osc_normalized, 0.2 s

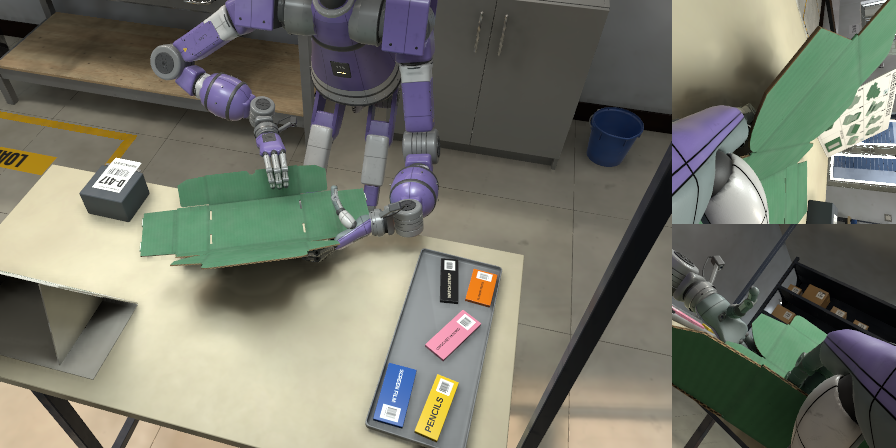R 371 -66 832, 60 33 -73, 64 35 68, 47, tips 15 16 124, 21 78 125, 4 78 125, -13 78 122. L 526 67 897, -16 -96 25, -80 27 53, 96, tips 15 36 106, 21 -130 107, 4 -130 108, -13 -131 105. Base. Camera 1414 398 1916, -64 -20 -74, -28 96 -2

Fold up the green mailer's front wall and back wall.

[-0.063, -0.039, 0.062, 0.000, 0.000, 0.000, 0.19, 0.001, 0.054, 0.000, 0.000, -0.028, 0.000, 0.000, -0.010, 0.000, 0.000, -0.014, 0.000, 0.000, 0.000, 0.000, 0.000, 0.000, 0.000, -1.00, 0.000, 0.000, 0.000, 0.000, 0.000, 0.000, 0.000, 0.000, 0.000, 0.000, 0.000, 0.000, 0.000, 0.000, 0.000]
